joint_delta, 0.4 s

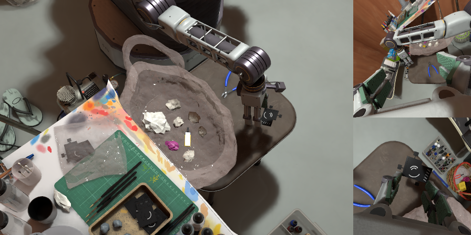R joints 39 -6 -1 72 -2 -97 155, 730 -178 539, 25 7 -97, 48 -87 6, 59. L joints 18 14 -18 136 46 -87 144, 488 17 775, 48 -71 -51, -86 -29 -41, 112. Torso joints 23. Camera 980 -718 1698, -31 27 -91, 64 77 1

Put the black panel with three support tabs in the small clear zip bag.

R487511489542521502477492 L501500500500500499501500
